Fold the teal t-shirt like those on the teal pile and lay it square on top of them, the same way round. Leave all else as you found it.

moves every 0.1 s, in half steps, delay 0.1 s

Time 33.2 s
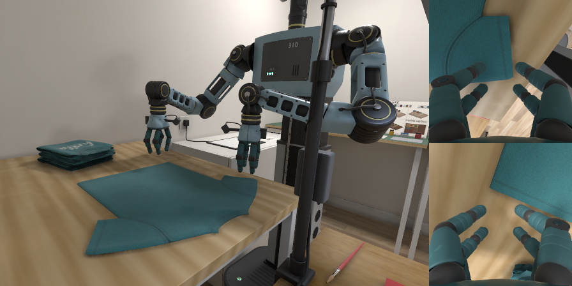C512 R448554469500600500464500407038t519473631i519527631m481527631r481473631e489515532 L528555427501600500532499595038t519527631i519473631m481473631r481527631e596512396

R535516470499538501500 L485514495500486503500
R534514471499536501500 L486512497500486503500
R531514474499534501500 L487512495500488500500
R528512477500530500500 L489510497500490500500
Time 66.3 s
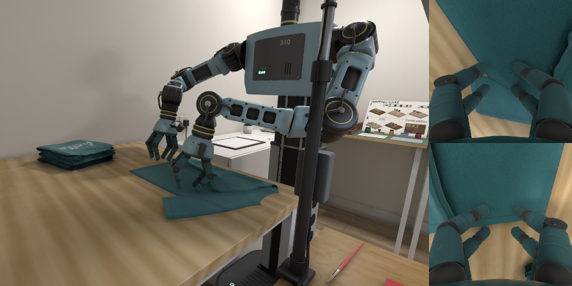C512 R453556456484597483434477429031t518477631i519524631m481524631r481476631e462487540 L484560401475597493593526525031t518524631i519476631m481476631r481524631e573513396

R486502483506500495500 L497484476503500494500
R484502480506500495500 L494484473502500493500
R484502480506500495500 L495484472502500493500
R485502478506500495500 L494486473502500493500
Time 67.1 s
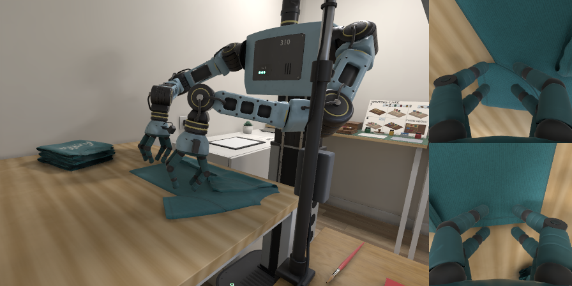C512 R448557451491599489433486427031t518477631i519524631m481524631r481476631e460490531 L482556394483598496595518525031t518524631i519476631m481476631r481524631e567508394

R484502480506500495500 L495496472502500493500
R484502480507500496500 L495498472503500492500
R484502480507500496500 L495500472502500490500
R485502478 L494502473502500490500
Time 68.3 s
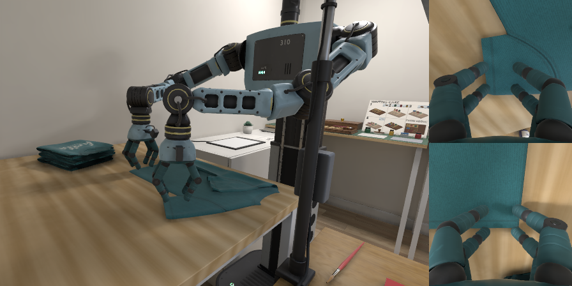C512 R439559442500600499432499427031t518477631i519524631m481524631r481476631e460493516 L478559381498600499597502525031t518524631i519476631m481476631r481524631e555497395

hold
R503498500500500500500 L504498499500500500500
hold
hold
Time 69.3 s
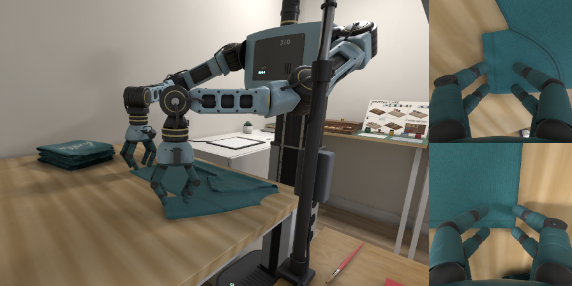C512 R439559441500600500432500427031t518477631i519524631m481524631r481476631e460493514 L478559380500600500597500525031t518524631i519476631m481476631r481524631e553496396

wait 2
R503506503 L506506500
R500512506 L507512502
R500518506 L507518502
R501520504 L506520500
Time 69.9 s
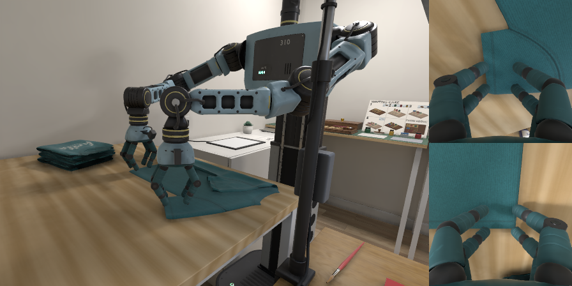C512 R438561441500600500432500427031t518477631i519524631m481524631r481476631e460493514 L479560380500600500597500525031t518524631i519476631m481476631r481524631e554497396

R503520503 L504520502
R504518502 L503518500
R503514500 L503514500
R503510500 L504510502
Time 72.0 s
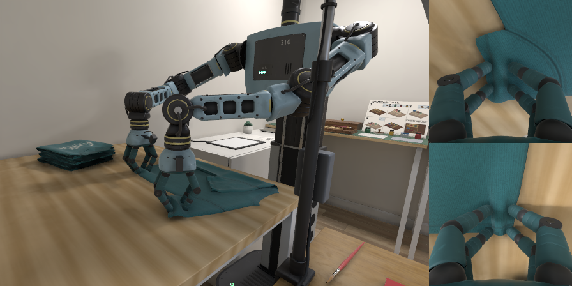C512 R439563442500600500432500427018t518483631i519517631m481516631r481482631e461494514 L479563380499600499597501525020t518517631i519481631m481482631r481517631e554497397

R504504504t500505500m500494500r500505500 L510504502t500495500i500504500m500505500r500495500
R506504503t500505500i500495500m500494500r500504500 L508504500t500495500i500504500m500505500r500495500
R507504504t500505500i500495500m500494500r500504500 L510504502t500495500i500504500m500505500r500495500
R507504504t500505500i500495500m500494500r500505500 L510506502t500495500i500504500m500505500r500495500
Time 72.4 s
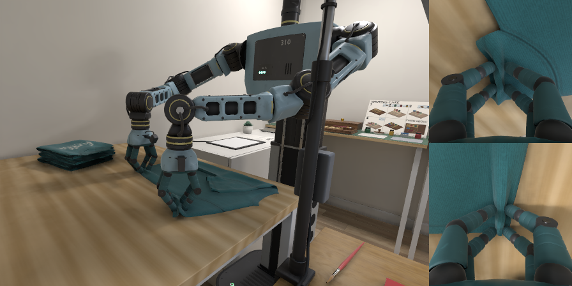C512 R440563443500600500432500427008t518488631i519513631m481510632r481487631e461494515 L481563380500600499597501525010t518512631i519486631m481488631r481512631e555498396

R507504507t500505500i500495500m500494499 L510506502t500495500i500504500m500505500r500495500
Rt500505500i500495500m500493499r500505500 L510504502t500495500i500498500m500505500r500495500
R505506506t500506500i500494500m500498499r500506500 L508504500t500495500m500506500r500495500
Rt500507499i500498499 Lt500494500i500498500m500501499r500494500
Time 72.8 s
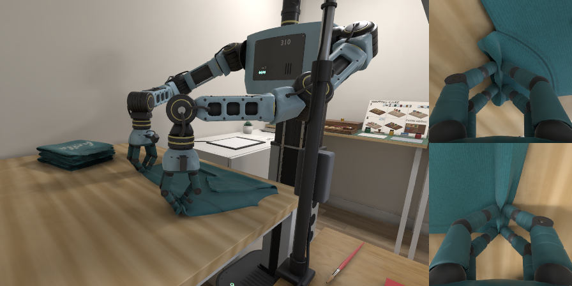C512 R440563443500600500432500427001t518493632i519510632m481507632r481489632e460494516 L481563380499600499597501525003t518507631i519488631m481490632r481508631e557499395

Rt500503499i500496498m500495498r500503499 Lr500493499
R503506503t500514493i500478490m500477489r500519491 Lm500504499r500494499
Rt500523485i500464477m500463476r500532478 Lt500489494i500518493m500521491r500482490
Rt500529479i500456466m500456464r500540467 Lt500479486i500533482m500536478r500468478
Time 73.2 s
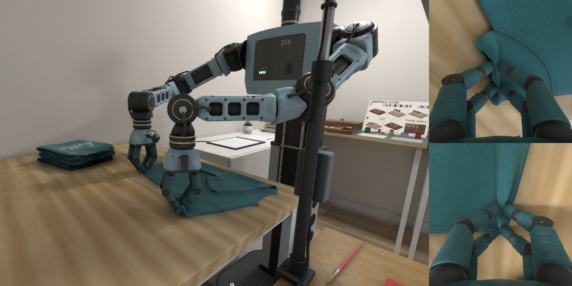C512 R441563444500600500432500427000t518495632i519510632m481507633r481492632e460494516 L482563381499600499597501525001t518502632i519485631m481489632r481506632e557500395

Lt500473479i500542470m500545465r500460465
Li500541471m500544466
Rr500540468 Lr500460466
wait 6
R503502500 L503502500
R503500503 L504496502
R503496503 L504490502
R504492504 L506484503
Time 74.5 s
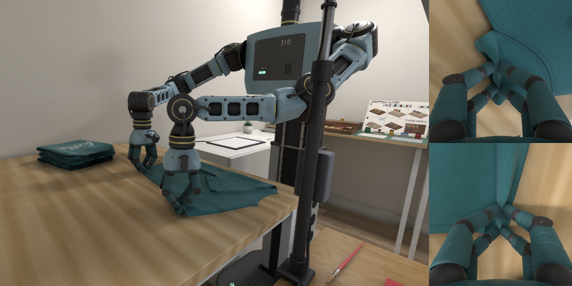C512 R441563444500600500432500427000t518495632i519510632m481507632r481492631e460494517 L482563381500600499597500525000t518502631i519487631m481490632r481505632e557500395

R507488504 L506480503501500499500
R507486504 L507476504
R507484504 L508476503
R506486503 L507476502
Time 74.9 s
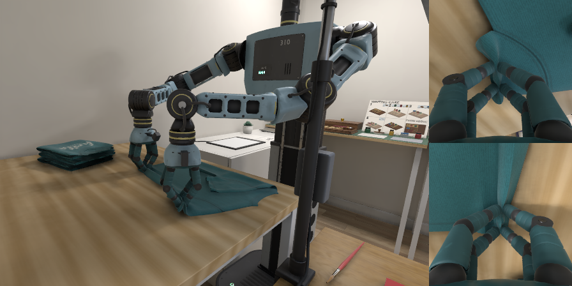C512 R441562444500600500432500427000t518495632i519510632m481507632r481492631e460494518 L482560381500600500597500525000t518502631i519487631m481490632r481505632e558500394

R506486503 L507480502
R504488502 L504482502
hold
hold
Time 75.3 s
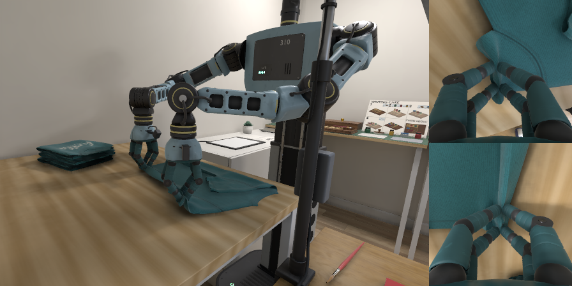C512 R441560445500600500432500427000t518495632i519510632m481507632r481492631e460493518 L483557381500600500597500525000t518502631i519487631m481490632r481505632e559500393

hold
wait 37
R504498502 L506492503501498501500
R504496502 L507488504501494501500
L508482506501490501500
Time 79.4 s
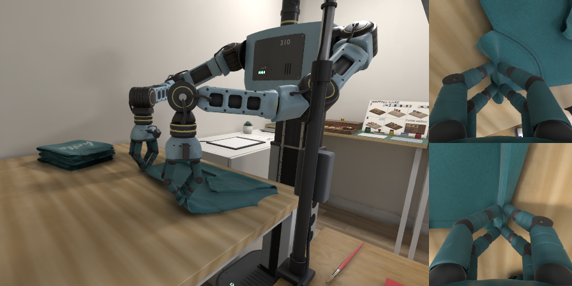C512 R442560445500600500432500427000t518495632i519510632m481507633r481493631e460493519 L483556381500600500597500526000t518502631i519486631m481490632r481505632e559500393

R504496502 L510480507500488500500
R506496503 L512478510500486500500
R506494503 L514476512500484500500
R507494504 L515474513500482500500
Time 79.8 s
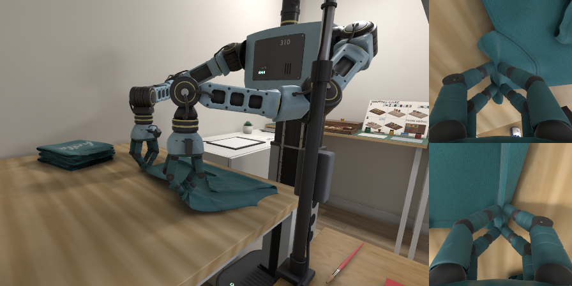C512 R442559445500600500432500427000t518495632i519510632m481507633r481493631e460493519 L484554382500600500595500531000t518502631i519486631m481490632r481505632e560501393

R505494506 L516474515500482500500
R505494506 L518474516500480500500
R505494506 L521474519500480500500
R507494504 L520474522501478499500
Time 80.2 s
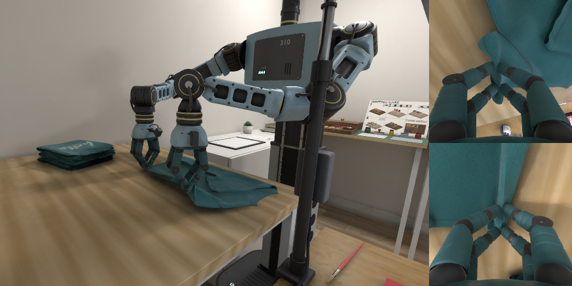C512 R442559446500600500432500427000t518495632i519510632m481507633r481493631e460493520 L486550385499600500592501540000t518502631i519486631m481490632r481505632e562503392

R507494504 L523474525501478499500
R507496504 L525476526501476499500
R508496506 L527476526500476500500
R508496506500500503500 L529480528499476501500
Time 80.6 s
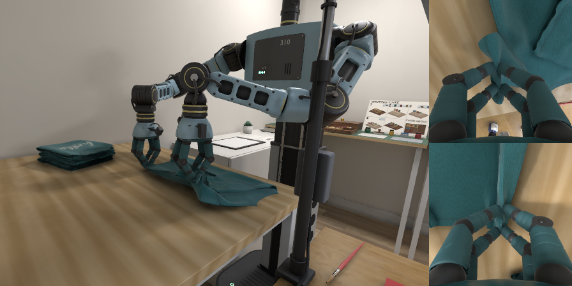C512 R443558446500600500432500427000t518495632i519510632m481507633r481493631e460492521 L489546388500600500586500551000t518502631i519486631m481490632r481505632e565505392

R510494507498500504500 L531482531497474500500
R510494507494500505500 L531486534494474500500
R510496507493500507500 L533488535493474501500
R510498507490500510500 L534492537489474502500
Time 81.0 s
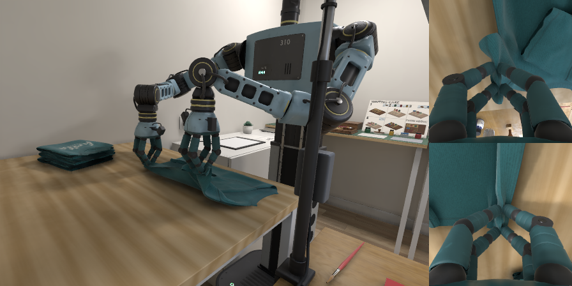C512 R444557447498600499432498427000t518495632i519510632m481507633r481493631e460492523 L493543393499600499579502562000t518502631i519486631m481490632r481505632e568508393

R511498509487500512500 L534494537484472504500
R510498510484500515500 L534500537483472505500
R512498510482500516500 L533502538481472506500
R512500510482500516500 L533506538480474508500
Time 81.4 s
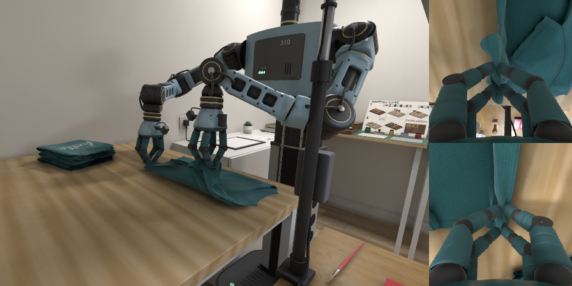C512 R445557449491599491433488427000t518495631i519510632m481507633r481493631e460491529 L498542399497599490567509573000t517502631i519486631m481490632r481505632e572513397

R512500510481500518500 L533510538480474508500
R512500510481500518500 L534514537478474509500e522518512
R512502510481500518500 L533516535478474509500e520512506
R512502510481500518500 L531520534478476509500e518510502
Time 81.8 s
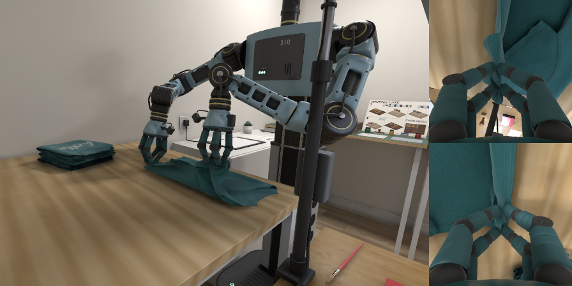C512 R446557450483597483434476429000t518495631i519510632m481507633r481493631e461490535 L502544404495598479557519580000t517502631i519486631m481490632r481505632e575516399

R512504510481500518500 L529522531480476511500e517508503
R511502509482500516500 L527524529483476511500e517510509
R511502509482500516500 L526524528483478511500
R511504509485500514500 L523526525485478511500
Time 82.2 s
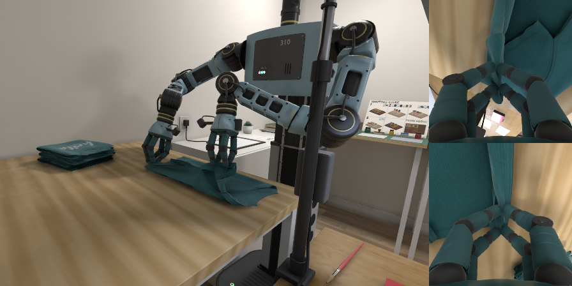C512 R447558451474593473437463432000t518495631i519510632m481507633r481493631e463489540 L507547409494594468545532584000t517502631i519486631m481490632r481505632e578518399

R510504507487498512500 L522528523485480511500
R510504507488498511500 L519528520488480511500t502473481
R508502506490500510500 L518528519490482512500
R510502505491500508500 L516526518493484510500
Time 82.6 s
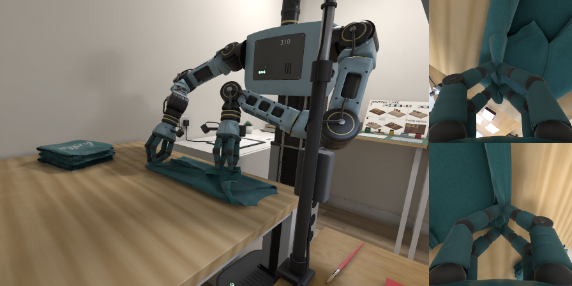C512 R449559452467588466440453435000t518495631i519510632m481507633r481493631e465488545 L510552413492591458532542585000t517502631i519486631m481490632r481505632e581520403

R507502504493500507500 L514526515493484510500
R507504504 L514524512497486508500
R506504503497500503500 L511524509497486508500
R506502503 L510520507498488507500
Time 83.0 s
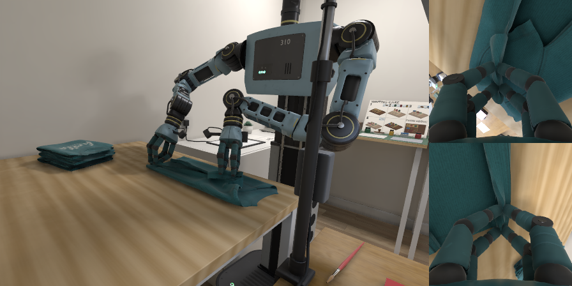C512 R449559453465586462442448437000t518495631i519510632m481507633r481493631e465488546 L512555415491589455523546586000t517502631i519486631m481490632r481505632e583522405

R506502503499500501500 L508518506500490506500
L506512503
L504506502500496503500
hold
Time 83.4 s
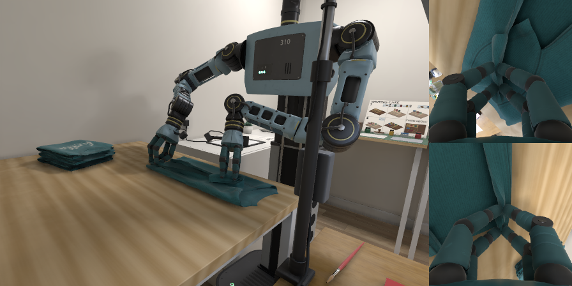C512 R450560453464585462442447438000t518495631i519510632m481507633r481493631e466488547 L513558416491588454516547587000t517502631i519486631m481490632r481505632e585523407

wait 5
L500500500
hold
hold
L503500500
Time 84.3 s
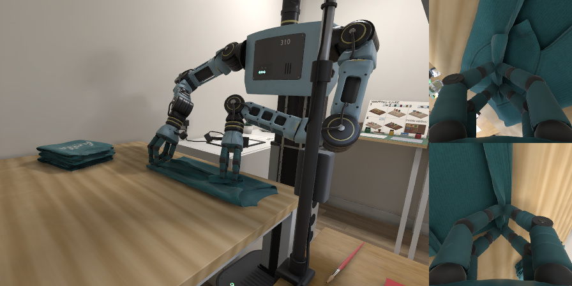C512 R450560453464585462442447438000t518495631i519510632m481507633r481493631e466488547 L512559416491588454516547587000t517502631i519486631m481490632r481505632e585523407

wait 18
Rm500457464
Rt500523485i500463474m500463472r500532477 Lt502479486i500535478m500537474r500466474
R503498500t500504495i500485490m500486489r500511492 Lt502499495i500516492m500516490r500489490
Rt500485499i500509498m500511497r500487499 L503498500t502518500i500494499m500491498r500514498
Rt500480500i500516499m500518498r500481500 Lt501523501i500488500m500484499r500520499
Rt500479501i500520501m500520500r500478502 Lt500523502i500483502m500481501r500522501
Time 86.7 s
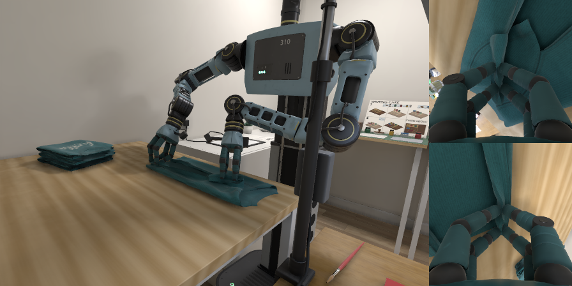C512 R450560453464585462442447438007t518488630i519511630m481511630r481489629e466488547 L512559416491588454516547587008t519511630i519487629m481489630r481510630e585523407

Rt500490501i500512501m500513501r500487502 Lt500511501i500490502m500488501r500513501
Rt500498500i500504500m500505500r500496501 Lt500503500i500496501m500496500r500504500
R503498500t500501500 Lt500499500
Rt500504499i500494499m500493499r500507499 Lt500498500i500503500m500503500r500498500
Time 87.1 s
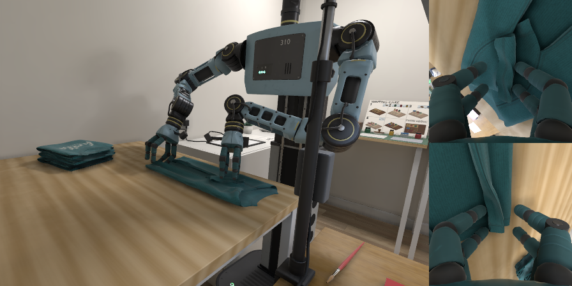C512 R450560453464585462442447438036t518474631i519526631m481526631r481474631e466488547 L512559416491588454516547587037t519527631i519474631m481474631r481526631e585523407

Rt500507498i500487497m500487497r500513497 Lt500495499i500508498m500508499r500493499
Rt500509498i500486496m500485496r500514496 Lt500492498i500512497m500512497r500489498
R504496502t500506499i500491498m500491498r500508498 Lt500494499i500509498m500508498r500492498
Rt500502500i500498500m500498500r500502500 L503498500i500504499m500504499r500496499
